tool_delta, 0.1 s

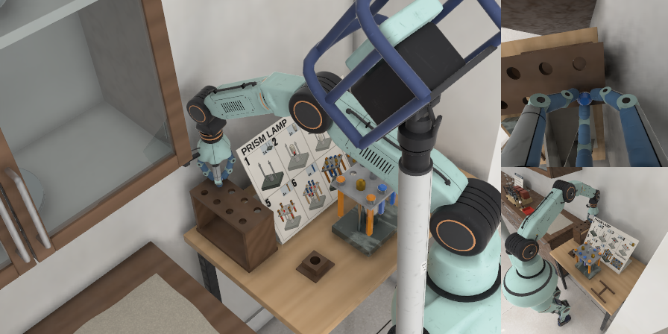R -196 1294 1299, 0 100 0, -9 0 100, 19, tips 0 -18 146, 16 9 146, -14 8 146. Base. Camera 2231, -6 70 72, 100 9 0

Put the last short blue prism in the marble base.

R500500491500500500485t500511495i486492493m513493493 B500500500
